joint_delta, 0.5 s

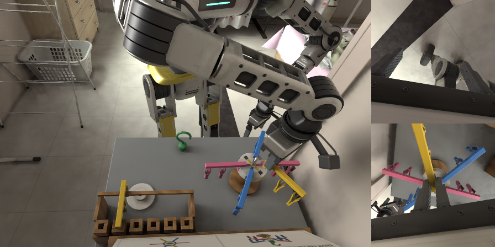R joints 103 11 -113 76 -71 74 50, 496 -31 964, 0 0 -100, 17 -99 0, 11. L joints 48 54 -117 108 -147 48 -81, 219 251 642, 0 0 -100, 26 -97 0, 110. Torso joints 434. Base. Camera 642 -372 1405, -57 34 -74, 43 90 7

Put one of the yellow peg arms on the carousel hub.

R475490488493484476517489 B500500500
